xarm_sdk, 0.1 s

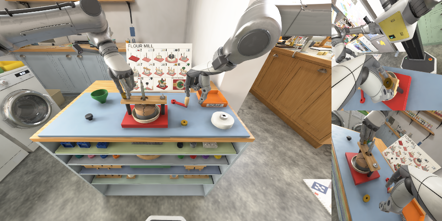R 499 -100 153, 0 0 -100, 82 57 0, 27, tips 14 20 134, 16 81 136, 7 47 80, -11 43 71. L 533 177 146, 0 -1 -100, 66 75 0, 22, tips 14 -24 134, 16 -77 135, 7 -47 80, -11 -44 71. Camera 141 2 380, 77 1 -63, 2 -100 0
right.set_servo_cartesian([498.9, -99.8, 153.4, 179.8, -0.2, 124.9])
right.set_gripper_position(224)
right.move_thumb(13.6, 20.3, 134.1)
right.move_index(16.3, 81.0, 135.7)
right.move_middle(6.9, 46.8, 79.7)
right.move_ring(-10.7, 43.3, 71.3)
left.set_servo_cartesian([533.0, 177.5, 145.7, -179.8, 0.2, 138.5])
left.set_gripper_position(177)
left.move_thumb(14.3, -24.3, 133.8)
left.move_index(16.1, -77.4, 135.4)
left.move_middle(6.7, -46.6, 80.2)
left.move_ring(-10.7, -43.8, 71.4)

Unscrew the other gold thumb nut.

right.set_servo_cartesian([498.9, -99.9, 153.3, 179.8, -0.2, 125.0])
right.set_gripper_position(228)
right.move_thumb(13.9, 20.3, 134.1)
right.move_index(16.2, 80.7, 135.7)
right.move_middle(6.9, 46.9, 79.2)
right.move_ring(-10.7, 43.2, 70.7)
left.set_servo_cartesian([533.0, 177.2, 145.7, -179.8, 0.1, 138.6])
left.set_gripper_position(129)
left.move_thumb(15.3, -28.3, 133.8)
left.move_index(16.1, -72.4, 135.4)
left.move_middle(6.6, -46.8, 80.5)
left.move_ring(-10.7, -43.7, 71.5)
